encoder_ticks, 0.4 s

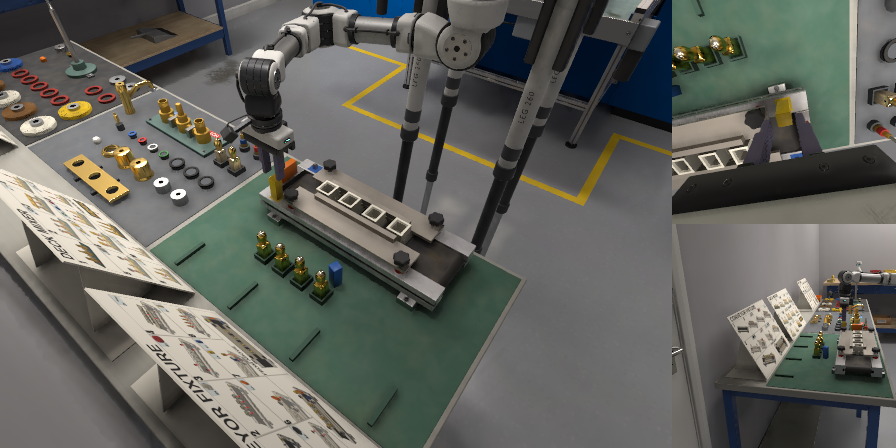R joints 84 85 -85 111 87 -96 28, 651 -224 142, 0 0 -100, -2 -100 0, 32. Torso joints 681. Base. Camera 1120 324 715, -54 -42 -73, -61 79 0
3000,3013,1076,3307,3033,955,2363,32,681,0,0,2048

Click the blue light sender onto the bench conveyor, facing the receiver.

2965,3014,1082,3315,3038,950,2314,35,682,0,0,2048
